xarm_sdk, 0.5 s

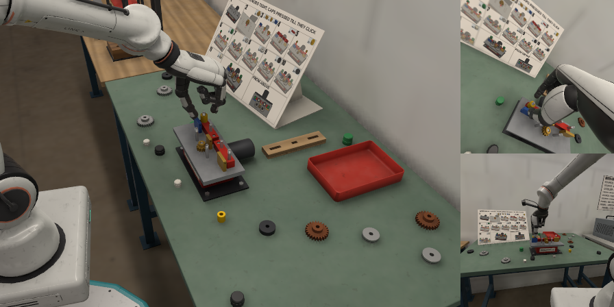R 501 257 127, 5 3 -100, 98 18 5, 17, tips 22 39 177, 22 94 179, 9 62 100, -14 58 89, -31 56 80. Base. Camera 358 -676 755, 17 75 -64, 98 -22 0
arm.set_servo_cartesian([501.3, 257.4, 127.3, 177.0, -1.0, 100.3])
arm.set_gripper_position(108)
arm.move_thumb(21.7, 39.2, 176.7)
arm.move_index(22.0, 94.2, 178.8)
arm.move_middle(8.8, 61.6, 99.5)
arm.move_ring(-14.1, 58.0, 88.9)
arm.move_little(-30.6, 56.1, 79.5)
base.move(0.0, 0.0, 0.0)

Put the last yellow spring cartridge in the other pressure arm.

arm.set_servo_cartesian([501.2, 250.2, 153.3, 177.0, -1.0, 100.3])
arm.set_gripper_position(117)
arm.move_thumb(20.7, 38.2, 176.7)
arm.move_index(21.1, 94.4, 177.7)
arm.move_middle(8.8, 61.5, 105.7)
arm.move_ring(-14.1, 57.0, 93.7)
arm.move_little(-29.9, 56.1, 83.1)
base.move(-0.1, 0.0, 0.0)
